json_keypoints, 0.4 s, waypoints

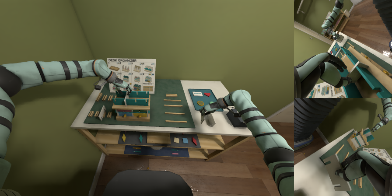R 497 -358 901, 17 1 -99, 0 100 1, 0, tips 17 33 104, 18 46 106, 2 42 104. L 541 154 1031, 17 0 -99, 1 100 0, 25, tips 13 -21 104, 18 -58 106, 4 -58 105. Base. Camera 108 2 1443, 69 3 -72, 4 -100 0
{"right": {"points": [476.2, -358.9, 1019.8, 496.5, -368.1, 901.4, 496.5, -348.1, 901.6], "thumb": [17.0, 33.0, 103.9], "index": [17.9, 46.1, 105.7], "middle": [2.3, 41.8, 104.4]}, "left": {"points": [520.5, 153.9, 1149.0, 541.3, 175.8, 1030.7, 541.0, 131.3, 1030.8], "thumb": [12.7, -21.0, 104.4], "index": [18.0, -58.0, 105.6], "middle": [3.7, -58.4, 105.2]}, "base": [0.0, 0.0, 0.000]}

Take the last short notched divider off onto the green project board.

{"right": {"points": [476.5, -363.8, 988.4, 496.8, -373.7, 870.1, 496.9, -353.7, 870.2], "thumb": [16.0, 60.0, 89.9], "index": [16.0, 26.3, 94.9], "middle": [4.1, 34.9, 100.3]}, "left": {"points": [519.7, 153.3, 1140.4, 541.2, 175.2, 1022.2, 540.4, 130.4, 1022.3], "thumb": [12.9, -21.3, 104.4], "index": [17.7, -57.6, 105.6], "middle": [3.8, -58.5, 105.1]}, "base": [-0.5, 0.0, 0.000]}
